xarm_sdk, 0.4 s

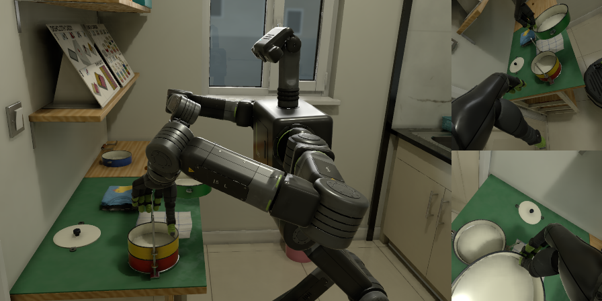R 382 -40 239, -17 10 -98, 96 -19 -19, 0, tips 16 41 124, 22 52 126, 5 52 125, -12 46 122, -28 49 109. L 383 335 295, 0 0 -100, -35 94 0, 96, tips 15 12 123, 21 -106 124, 4 -106 125, -13 -107 122, -28 -104 102. Base. Camera 364 1104 700, -14 -94 -31, -99 14 3
right.set_servo_cartesian([381.8, -39.9, 239.2, -169.1, -3.3, 78.2])
right.set_gripper_position(0)
right.move_thumb(15.7, 40.5, 124.0)
right.move_index(21.7, 51.9, 126.1)
right.move_middle(5.0, 52.1, 125.0)
right.move_ring(-12.2, 45.8, 121.7)
right.move_little(-27.6, 49.1, 109.1)
left.set_servo_cartesian([382.9, 334.8, 294.6, -179.8, -0.2, -159.8])
left.set_gripper_position(850)
left.move_thumb(15.0, 12.0, 123.1)
left.move_index(21.1, -105.7, 124.2)
left.move_middle(4.0, -106.2, 125.3)
left.move_ring(-12.5, -106.9, 121.5)
left.move_little(-28.1, -104.4, 102.2)
base.move(0.0, 0.0, 0.0)

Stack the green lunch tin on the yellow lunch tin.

right.set_servo_cartesian([399.6, -6.8, 237.0, -168.3, -3.5, 79.8])
right.move_thumb(21.4, 81.7, 98.4)
right.move_index(18.0, 25.2, 111.9)
right.move_middle(5.0, 40.2, 118.7)
right.move_ring(-11.5, 43.8, 120.3)
right.move_little(-27.5, 49.1, 109.1)
left.set_servo_cartesian([383.1, 335.1, 294.4, -179.8, -0.2, -159.8])
base.move(0.0, 0.1, 0.0)
